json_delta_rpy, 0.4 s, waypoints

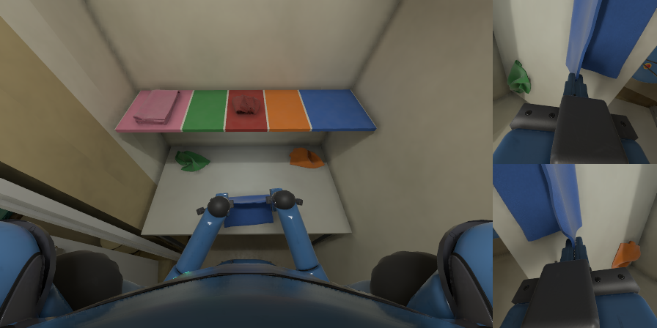R 437 -130 937, 43 3 -90, 90 8 43, 6. L 408 104 948, 43 4 -90, -90 -8 -43, 3. Base. Head 0 54. Camera 102 0 1698, 58 0 -81, 0 -100 0

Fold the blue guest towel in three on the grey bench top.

{"right": {"position": {"x": -38.8, "y": -4.5, "z": -33.6}, "rotation": {"roll": 1.2, "pitch": -12.9, "yaw": -0.2}, "grip": 0.04}, "left": {"position": {"x": -38.4, "y": -1.7, "z": -38.3}, "rotation": {"roll": 1.1, "pitch": -13.0, "yaw": -0.3}, "grip": 0.00}, "base": {"forward": 0.6, "left": 0.0, "turn_left": 0.0}}
